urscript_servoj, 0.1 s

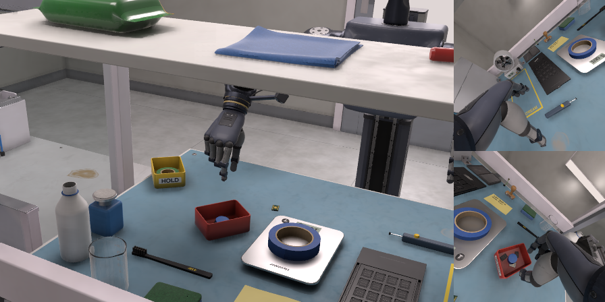R joints 76 27 -57 64 49 -74 27, 738 -206 137, 1 0 -100, 100 5 1, 23, tips 15 20 124, 15 73 125, 6 43 74, -10 40 65, -21 39 59. L joints 61 42 -33 105 48 -100 35, 586 260 193, 0 0 -100, -100 0 0, 96, tips 15 12 123, 21 -106 124, 4 -106 125, -13 -107 122, -28 -104 102. Torso joints 665. Camera 1712 274 656, -82 -41 -40, -46 89 3
servoj([1.3273, 0.4685, -0.9863, 1.1228, 0.8581, -1.2963, 0.4645]) # right
rq_move(193) # right
set_thumb([0.015, 0.020, 0.124]) # right
set_index([0.015, 0.073, 0.125]) # right
set_middle([0.006, 0.043, 0.074]) # right
set_ring([-0.010, 0.040, 0.065]) # right
set_little([-0.021, 0.039, 0.059]) # right
servoj([1.0614, 0.7333, -0.5745, 1.8290, 0.8424, -1.7518, 0.6073]) # left
rq_move(0) # left
set_thumb([0.015, 0.012, 0.123]) # left
set_index([0.021, -0.106, 0.124]) # left
set_middle([0.004, -0.106, 0.125]) # left
set_ring([-0.013, -0.107, 0.122]) # left
set_little([-0.028, -0.104, 0.102]) # left
set_torso([0.665])

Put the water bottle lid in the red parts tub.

servoj([1.3326, 0.5078, -0.9711, 1.2176, 0.8719, -1.3641, 0.4972]) # right
set_little([-0.022, 0.040, 0.059]) # right
servoj([1.0615, 0.7332, -0.5749, 1.8270, 0.8418, -1.7507, 0.6060]) # left
